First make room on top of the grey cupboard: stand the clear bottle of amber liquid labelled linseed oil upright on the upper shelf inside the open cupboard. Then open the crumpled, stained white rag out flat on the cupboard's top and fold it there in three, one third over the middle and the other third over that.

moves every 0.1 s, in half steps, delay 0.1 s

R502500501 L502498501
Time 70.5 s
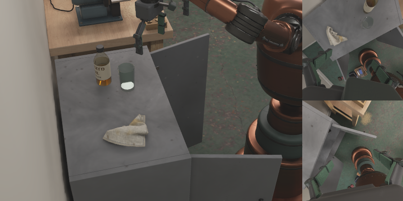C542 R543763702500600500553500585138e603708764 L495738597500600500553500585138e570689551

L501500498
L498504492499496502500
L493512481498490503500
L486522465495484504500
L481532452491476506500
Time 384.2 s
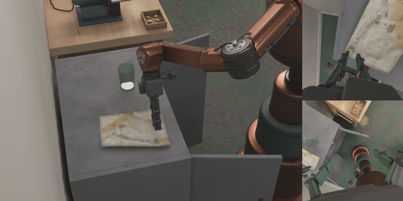C542 R543713702500600500553500585138e606666759 L499802557509591460482541589028e564712536

L502522501467502496500
L501526498467502496500
L503528499470502495500
L503528499474502496500
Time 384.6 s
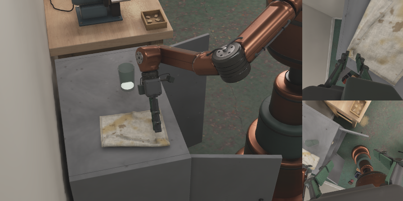C542 R543713702500600500553500585138e606666759 L499806557512581443484558580028e559722544

L503524499479502496500
L503518499485502498500
L503510499491502499500
hold
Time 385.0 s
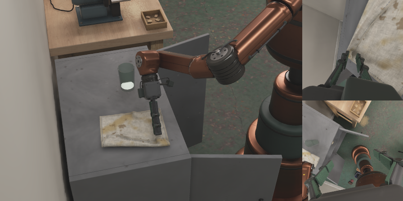C542 R543713702500600500553500585138e606666759 L500810557513575435487566573028e557727549

hold
L500498500
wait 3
L501500498
L502500494
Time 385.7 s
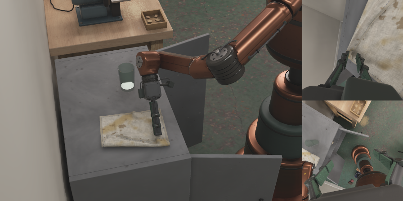C542 R543713702500600500553500585138e606666759 L500810557512575435487566573028e557727549

L504502490
L503502488
L504502486
L505502482
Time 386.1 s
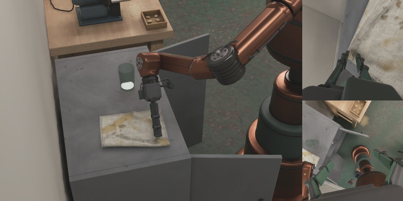C542 R543713702500600500553500585138e606666759 L500810555512575435486566573028e558727548

L506500480
L506500480
L505500482
L505500484
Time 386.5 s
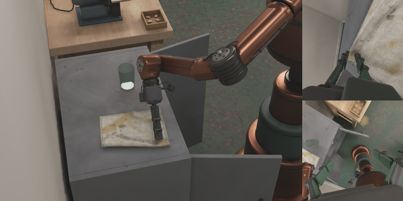C542 R543713702500600500553500585138e606666759 L501811551512575435486566573028e559726546

L503498488
L504498490
L500500496
L502504501500500500494
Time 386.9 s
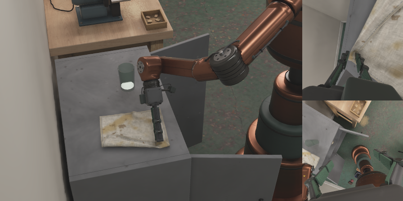C542 R543713702500600500553500585138e606666759 L501811549512575435486566573028e560725545

L498504506
L500506507500500500489
L498504506
L500506504500500500483
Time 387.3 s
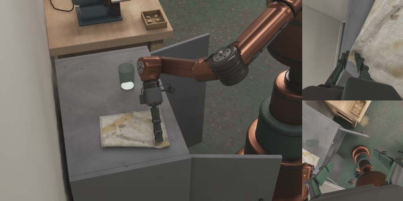C542 R543713702500600500553500585138e606666759 L501812550512575435486566574027e559726546

L500504504
L500504507500500500487
L500504507
L500504507
